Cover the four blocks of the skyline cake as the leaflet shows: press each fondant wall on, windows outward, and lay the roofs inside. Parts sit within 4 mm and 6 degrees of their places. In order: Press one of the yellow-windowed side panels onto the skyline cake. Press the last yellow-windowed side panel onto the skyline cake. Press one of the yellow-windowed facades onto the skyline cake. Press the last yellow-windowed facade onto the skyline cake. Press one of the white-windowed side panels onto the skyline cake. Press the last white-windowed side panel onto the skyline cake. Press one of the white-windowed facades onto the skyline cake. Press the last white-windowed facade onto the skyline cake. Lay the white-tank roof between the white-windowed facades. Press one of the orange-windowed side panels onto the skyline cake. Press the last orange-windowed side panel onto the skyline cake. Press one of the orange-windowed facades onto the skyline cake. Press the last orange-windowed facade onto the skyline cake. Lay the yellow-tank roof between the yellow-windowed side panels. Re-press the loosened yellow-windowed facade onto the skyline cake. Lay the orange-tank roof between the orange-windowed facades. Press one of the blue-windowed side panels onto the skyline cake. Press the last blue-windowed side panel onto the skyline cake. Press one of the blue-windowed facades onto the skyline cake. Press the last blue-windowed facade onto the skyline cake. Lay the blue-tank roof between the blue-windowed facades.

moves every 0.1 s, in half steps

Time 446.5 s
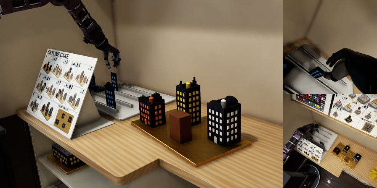C518 R457584631500600499577500564022t513522605i520556606m505557605r491534555l482533550e418495572

R498546499
R498538496500498497500
R498528496
R497516498
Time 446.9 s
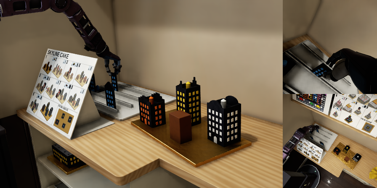C518 R457592631501600499576500564022t513522605i520556606m505557605r491534555l482533550e417501574

hold
hold
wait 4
R498498496
hold
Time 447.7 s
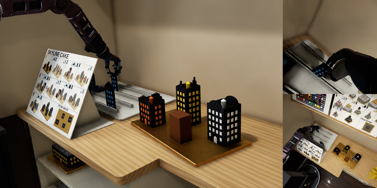C518 R457593631501600499576500564022t513522605i520556606m505557605r491534555l482533550e416502575

hold
R494498498
hold
hold
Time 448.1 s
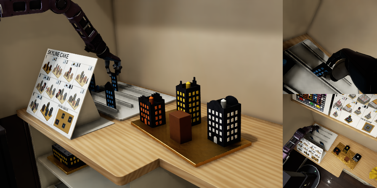C518 R457593631501600499576500564022t513522605i520556606m505557605r491534555l482533550e416502575

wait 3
Rt500505500i500494500m500495500
hold
Rt500505500i500494500m500495500
Rt500505500i500494500m500495500
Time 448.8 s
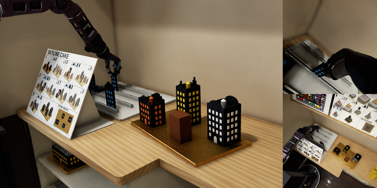C518 R457593631501600499576500564012t513527605i520551606m505552605r491534555l482533550e416502575

Rt500505500i500494500m500495500
Rt500505500i500493500m500495500
Rt500505500i500494499m500495500
Rt500502500i500497499m500495500
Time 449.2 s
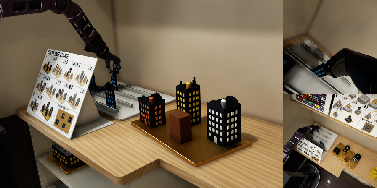C518 R457593631501600499576500564002t513531605i520545606m505546606r491534555l482533550e416502575

Rt500505498i499496498m500499499
Rt501508497i499496498m500499498r500500498l500500498
Ri499496499
R497498498t501508498i499495499m500497499r500500497l501500498
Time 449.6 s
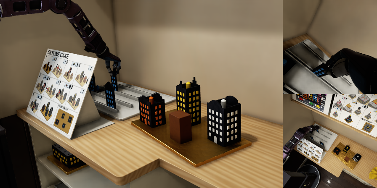C518 R457593631501600499577500564001t513532605i521545606m505546605r491534554l482533549e416502575

Ri498494498l501500498
hold
R495494496r500500498l500500498
R497476498500502500500
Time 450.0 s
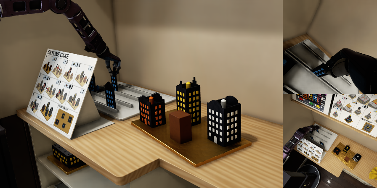C518 R457593631501600499577500564000t513531605i520544606m506545605r492534552l482533547e416502575

R497454498502502501500
R497440498502506501500
R497436498500510500500
R497436498501520498500
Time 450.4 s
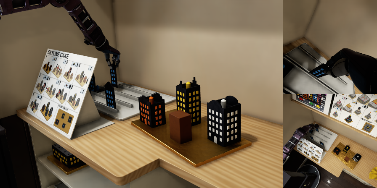C518 R458583631501600500579500561000t513532605i520544606m506545605r492533551l482533546e418494571

R497434500504528495500
R494430501503534492500
R494426501502538494500
R494430498502536494500
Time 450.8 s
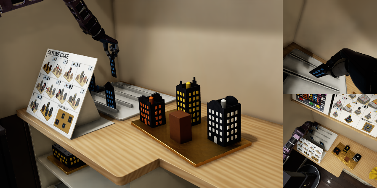C518 R458570632504600501590496543000t513532605i520544606m506545605r492533551l482533546e418487568

R496438495502532494500
R499452489502528494500
R502462484501526496500i499496499r500501499l500501499
R502474474501524496500
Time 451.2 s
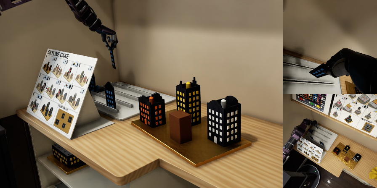C518 R458561631508600502596492526000t513532605i520544606m506545605r492533551l482533546e418482567

R505480464501524496500
R509488449501526496500
R513496434501530496500
R515498418499534494500
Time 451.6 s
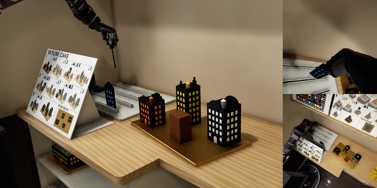C518 R460558622511599501599489507000t513532605i520544606m506545605r492534550l482534545e418478564

R516498407499538492500
R516498397499542492500
R516498394498542493500
R517496395498542493500
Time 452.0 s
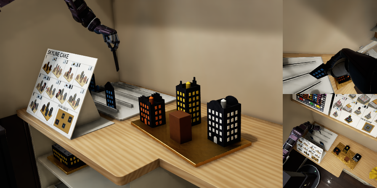C518 R464558603516599497597484481000t513532605i520544606m506545605r492534550l482534545e417472560

R518496401496542492500
R521498400496542492500
R521498400495542494500
R521496403495540494500
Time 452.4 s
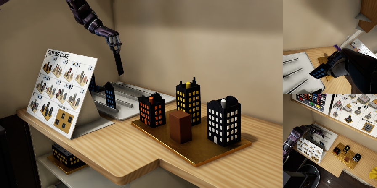C518 R469557583519598490587479456000t513532605i520544606m506545605r492534550l482534545e417469557

R518496411496536495500
R516498424496532495500
R510498437495526496500
R505500461497516498500
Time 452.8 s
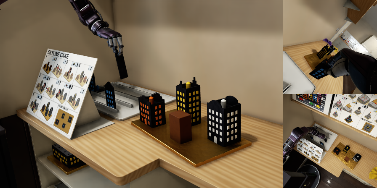C518 R473557568519597484575475438000t513532605i520544606m506545605r492534550l482534545e418469554

Rt502508497r500501500
hold
hold
hold
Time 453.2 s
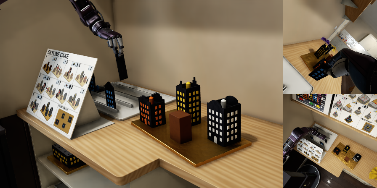C518 R473557566519597483573475436000t513532605i520544606m506545605r492535550l482534545e418469554

hold
hold
R498498503
hold
hold
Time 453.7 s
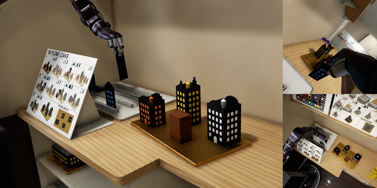C518 R474557566519597483573475436000t513532605i520544606m506545605r492535550l482534545e418469554

hold
B499500499
B494497491
B486493475
B476488458
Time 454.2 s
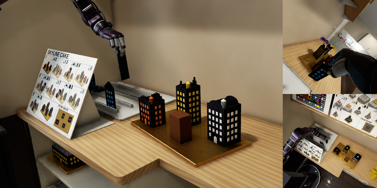C518 R477557562519597482571474434000t513532605i520544606m506545605r492535550l482534545e423469551

B467484444
B463482436
B461482433
B464484438
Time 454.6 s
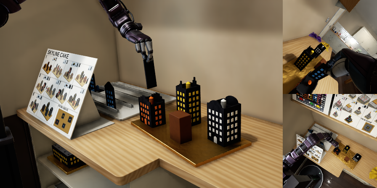C518 R505558527515597479558475423000t513532605i520544606m506545605r492535550l482534545e448469527

B469486447
B477489460
B487494477
hold
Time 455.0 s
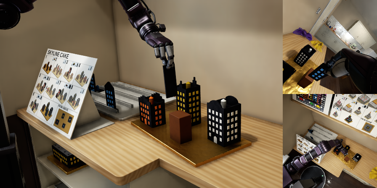C518 R518558500512597478548475416000t513532605i520544606m506545605r492535550l482534545e461469508

hold
hold
hold
hold
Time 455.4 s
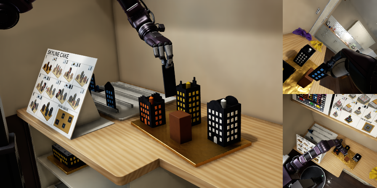C518 R517557501512597478548474416000t513532605i520544606m506545605r492535550l482534545e461469508

hold
hold
hold
hold
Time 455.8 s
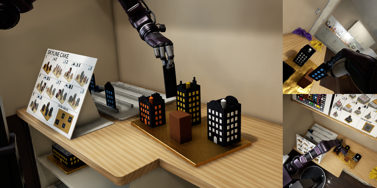C518 R517557501512597478548475416000t513532605i520544606m506545605r492535550l482534545e461469508

hold
hold
hold
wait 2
R494512500501504496500
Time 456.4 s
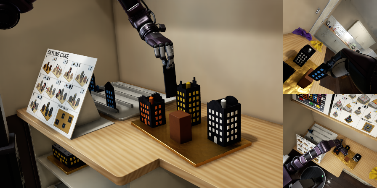C518 R517557501512597478548475416000t513532605i520544606m506545605r492535550l482534545e461469508

R492528499502508494500
R492552499502508494500
R496568501
R495584503
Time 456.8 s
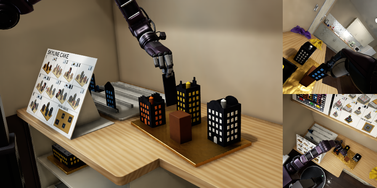C518 R517566501514597478544474414000t513532605i520544606m506545605r492535550l482534545e464475511

R495590503
R495584503
R495570503
R497552503
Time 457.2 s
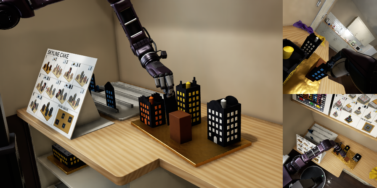C518 R517583501514597478544474414000t513532605i520544606m506545605r492535550l482534545e467488517

R497538503
R497520501
hold
hold
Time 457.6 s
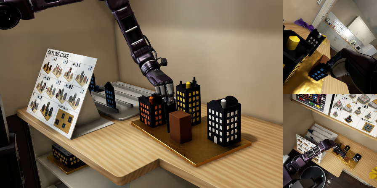C518 R517588501514597478544474414000t513532605i520544606m506545605r492535550l482534545e467493520

hold
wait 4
R499496496499500497500
R503494491
R505496485497500497500
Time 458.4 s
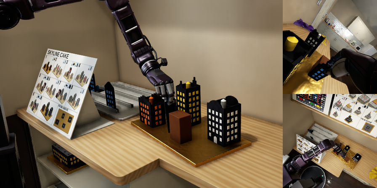C518 R517588501515596478544474414000t513532605i520544606m506545605r492535550l482534545e467493520

R507498485495500496500
R506502487493500496500
R504504489493500496500
R501506492
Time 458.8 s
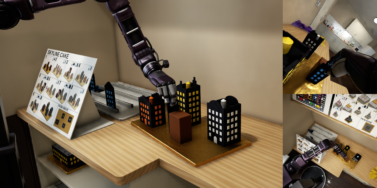C518 R519588497517595474543469415000t513532604i520544606m506545606r492535550l482534545e467495521

R499510497
R498510499
R498510499
hold
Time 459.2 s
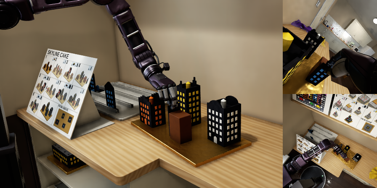C518 R519590497518595474543469415000t513532604i520544606m506545606r492535550l482534545e467497522

hold
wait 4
R496500499
R497502497m499496498
hold
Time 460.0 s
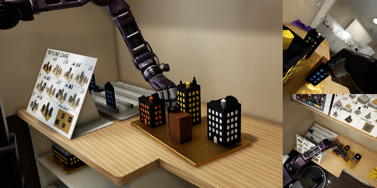C518 R519591497518595474543469415000t513532604i520544606m506545606r492535550l482534545e467498523

R501498498
R501498496
R500498494
hold
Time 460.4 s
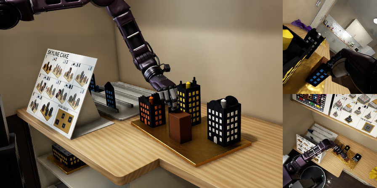C518 R520591496518595474543469415001t513531605i520544606m505545605r492535550l482534545e467498523

R498498493
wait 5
Rt500509498i500497499m500498499
hold
hold
R499498497t500505499i499499500m500499500
Rt500501500i499500500
R496498499t500498500i500501500m500502500
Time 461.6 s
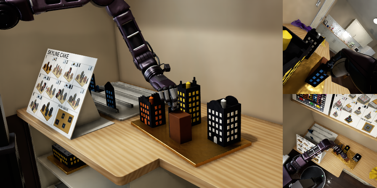C518 R520591496518595474543469415002t513529605i520544606m505544605r492535550l482534545e467498523

R496500499t500497500i501506501m500504500
Rt500496499i500509500m500506500r500500501l500500501
Ri501511499m500505500r500500502l500499502
Rt500498499i500508500l500499503
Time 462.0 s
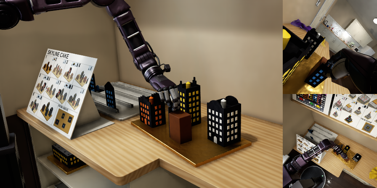C518 R520591495518595474543468415012t513525605i520550606m505550605r492535551l482534546e467498523

Rt500502499i500502499r500500502l501499503
Rl501499502
Rt500499500i499500499m500503500r500500502l501499502
hold
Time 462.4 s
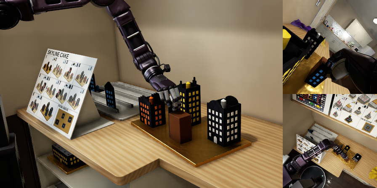C518 R520591496518595474543468415014t513526604i520553605m505552605r492535553l482532549e467498523

Rt500495500i500505500m500506500l500500501
Rt500496500r500500501
hold
Rr500499501
Ri500501500
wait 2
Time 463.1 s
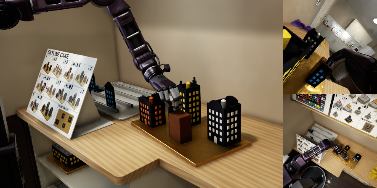C518 R520591496518595474543468415023t513521604i520557605m505557605r492534555l482533550e467498523

Rr500500501
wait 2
R497474501t500503500i500499500m500499500
R497450503t500506499i499497500m500497499r500500498l500501498
R498434499502494501500t500502500i500499500m500499500r500500499l500501500
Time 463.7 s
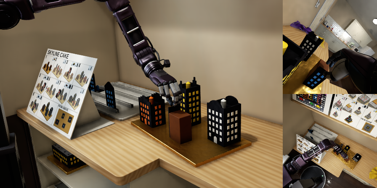C518 R520585496518595474543469415018t513525604i520556605m505556605r492534555l482533549e467494521

R496434499503488503500t500498500r500499500l500500501e494432462
R496434499507482504500r500500501l500500501e491430457
R496438501507478504500m500501500
R490448505508474507500
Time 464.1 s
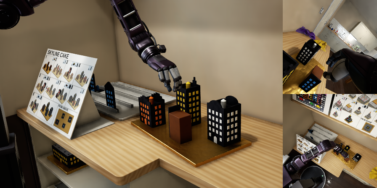C518 R519573496518596480554473420022t513522604i520557605m505556605r492534555l482533550e466481513

R482456511508474507500
R470466520508474507500
R462476525508474507500
R453486535508472509500
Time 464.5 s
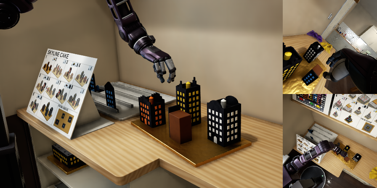C518 R514567500516598488569480430022t513522604i520557605m505557605r492534555l482533550e462470509

R444494542508472509500
R432498551507468511500
R424500559508464513500
R420500562508460515500
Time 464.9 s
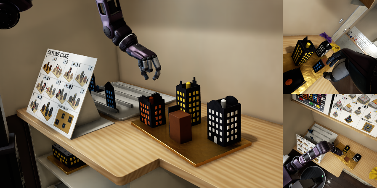C518 R503567508511599495582488444022t513522604i520557605m505557605r492534555l482533550e459465505

R420500564508460515500
R426500564506462515500
R432498564506464515500
R436498567504464514500
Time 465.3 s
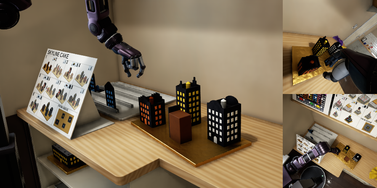C518 R487567522501600501595499469022t513522604i520557605m505557605r492534555l482533550e457462504

R436500573503462516500
R440500579503462516500
R447500584501462515500
R455500584501464515500
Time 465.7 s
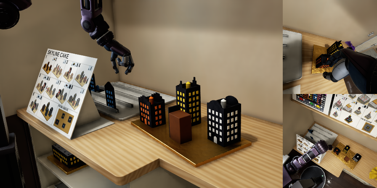C518 R475567537491600501599509494022t513522604i520557605m505557605r492534555l482533550e457461506

R458502587499466515500
R462502595499464516500
R463500599497462516500
R463500604497460516500
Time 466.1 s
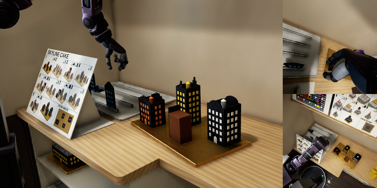C518 R468567555481598496596520518022t513522604i520557605m505557605r492534555l482533550e456462515

R463498604497460516500
R465498598497462514500e492514554
R467498592496464513500e496518551
R469498580496468511500
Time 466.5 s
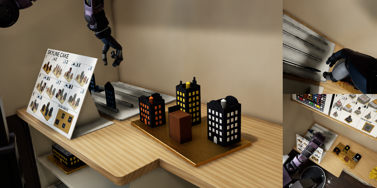C518 R462567571475596488588528537022t513522604i520557605m505557605r492534555l482533550e455465525

R474498567497474509500
R485500539498484506500
R493500515
hold
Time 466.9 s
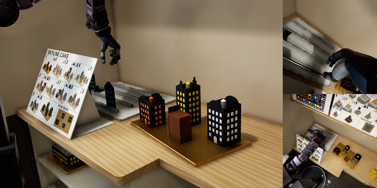C518 R459567580472594483582533547022t513522604i520557605m505557605r492534555l482533550e456468529

hold
hold
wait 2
R499500497
hold
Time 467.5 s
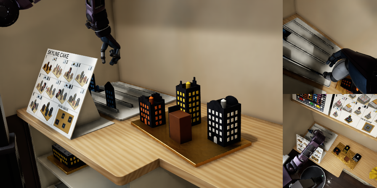C518 R459567580472594483582533547022t513522604i520557605m505557605r492534555l482533550e456468529

hold
hold
B503501505
B513503519
B524506537
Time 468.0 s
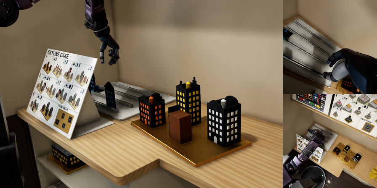C518 R456567582472594483580533549022t513522604i520557605m505557605r492534555l482533550e454468532

B532508550
B533508552
B526506540
B515503523
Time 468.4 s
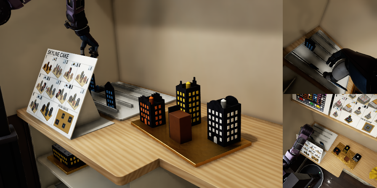C518 R433567605475594479574533559022t513522604i520557605m505557605r492534555l482533550e437468555

hold
hold
hold
hold
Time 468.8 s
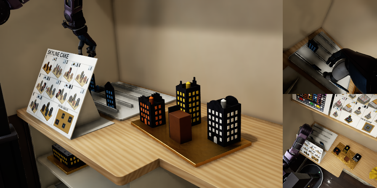C518 R430567607475594479572533561022t513522604i520557605m505557605r492534555l482533550e435468557

hold
hold
hold
hold
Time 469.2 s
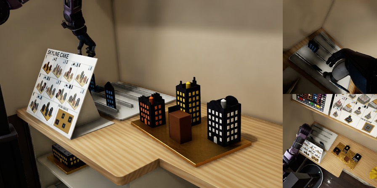C518 R429567608475594478572533561022t513522604i520557605m505557605r492534555l482533550e435468557

hold
hold
hold
hold
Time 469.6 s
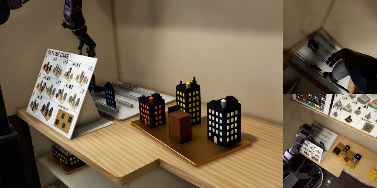C518 R429567607475594478572533561022t513522604i520557605m505557605r492534555l482533550e435468557

hold
R498526499
R497554501
R496580503
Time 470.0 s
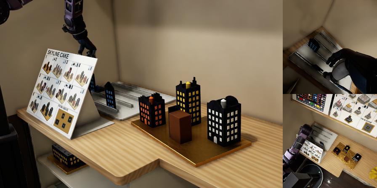C518 R429573608475594478572533561022t513522604i520557605m505557605r492534555l482533550e436472559

R498590504
R497586501
R496572498
R496554498
